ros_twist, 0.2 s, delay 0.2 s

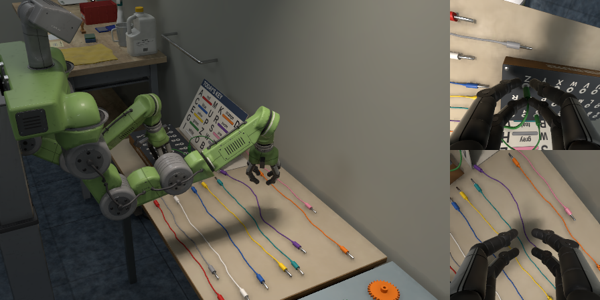R 643 -169 164, 18 25 -95, 81 -59 0, 21, tips 18 -18 147, 18 19 147, -18 18 147, -18 -18 147. L 427 205 97, 23 15 -96, -18 98 11, 12, tips 18 15 146, 18 -14 148, -18 -2 146, -18 14 148. Base. Camera -111 -1356 1051, 40 78 -49, 89 -45 1

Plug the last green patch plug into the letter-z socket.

right_twist: {linear: {x: 0.000, y: 0.000, z: 0.000}, angular: {x: 0.00, y: 0.00, z: 0.00}}
right_gripper: {position: 0.021}
right_thumb: {thumb_x: 0.000, thumb_y: 0.000, thumb_z: 0.000}
right_index: {index_x: 0.000, index_y: 0.000, index_z: 0.000}
right_middle: {middle_x: 0.000, middle_y: 0.000, middle_z: 0.000}
right_ring: {ring_x: 0.000, ring_y: 0.000, ring_z: 0.000}
left_twist: {linear: {x: 0.003, y: 0.000, z: -0.016}, angular: {x: 0.00, y: 0.00, z: 0.00}}
left_gripper: {position: 0.014}
left_thumb: {thumb_x: 0.000, thumb_y: 0.000, thumb_z: 0.000}
left_index: {index_x: 0.000, index_y: 0.000, index_z: 0.000}
left_middle: {middle_x: 0.000, middle_y: 0.000, middle_z: 0.000}
left_ring: {ring_x: 0.000, ring_y: 0.000, ring_z: 0.000}
cmd_vel: {linear: {x: 0.000, y: 0.000}, angular: {z: 0.00}}
